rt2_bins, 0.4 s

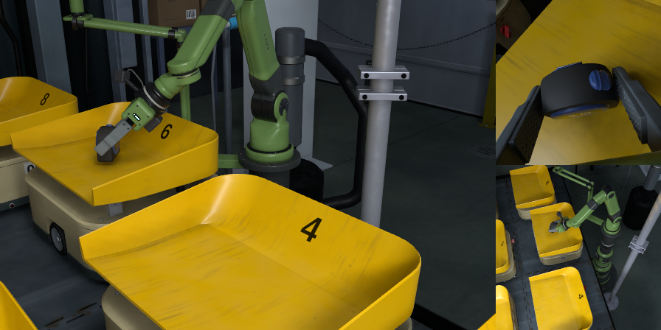R 307 -343 209, 5 -75 -66, -100 -5 -3, 71. Camera 1384 27 614, -92 -6 -38, -6 100 -1

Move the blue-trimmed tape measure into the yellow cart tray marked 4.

0 139 136 165 127 128 129 125
